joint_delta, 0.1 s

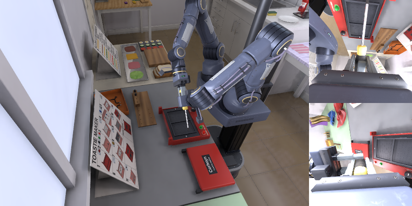R joints -33 37 9 97 26 33 19, 393 194 1062, 0 71 -71, 1 -71 -71, 29. L joints -12 13 -33 107 32 74 58, 389 200 1058, 1 -71 -71, 100 1 0, 32. Torso joints 524. Base. Camera 662 840 1691, -14 -71 -69, -98 20 -1

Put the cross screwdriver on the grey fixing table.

R502502500495501507502517 L500500500500500499500468 B500500500
